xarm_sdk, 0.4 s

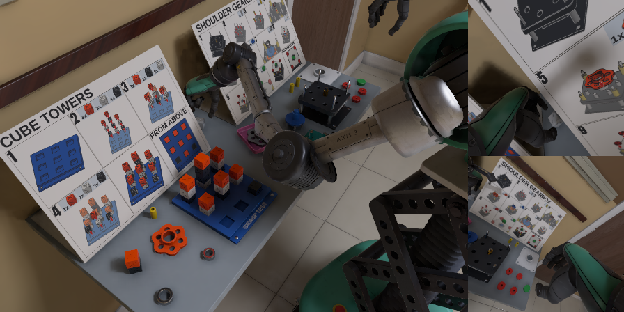R 432 -172 1034, 9 2 -100, 97 22 10, 40, tips 15 19 124, 21 74 125, 4 74 125, -12 75 122, -27 77 109. L 593 325 858, -3 9 -100, -84 -54 -2, 25, tips 15 -19 125, 15 -74 125, 7 -43 74, -10 -40 66, -22 -39 60. Camera -134 738 1519, 57 -41 -71, -58 -82 1
right.set_servo_cartesian([431.6, -171.9, 1033.7, 174.5, 0.3, 102.9])
right.set_gripper_position(353)
right.move_thumb(14.9, 19.4, 124.0)
right.move_index(21.0, 74.3, 125.3)
right.move_middle(4.0, 74.3, 125.1)
right.move_ring(-12.4, 75.4, 121.7)
right.move_little(-27.3, 76.9, 109.1)
left.set_servo_cartesian([593.4, 325.5, 857.7, -178.6, 5.1, -56.9])
left.set_gripper_position(221)
left.move_thumb(15.2, -18.6, 124.5)
left.move_index(15.2, -74.1, 125.0)
left.move_middle(6.6, -43.0, 73.8)
left.move_ring(-10.2, -39.7, 65.9)
left.move_little(-21.6, -38.7, 59.5)

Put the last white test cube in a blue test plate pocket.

right.set_servo_cartesian([431.0, -171.8, 1033.9, 174.5, 0.3, 103.0])
right.set_gripper_position(357)
right.move_thumb(15.3, 18.9, 123.8)
right.move_index(21.0, 74.5, 125.3)
right.move_middle(4.1, 74.5, 125.2)
right.move_ring(-12.4, 75.2, 121.7)
right.move_little(-27.2, 76.7, 109.1)
left.set_servo_cartesian([598.0, 329.4, 851.6, -178.3, 4.9, -56.7])
left.set_gripper_position(220)
left.move_thumb(15.3, -18.7, 124.5)
left.move_middle(6.6, -43.0, 73.9)
left.move_ring(-10.2, -39.7, 65.8)
left.move_little(-21.3, -38.6, 59.6)
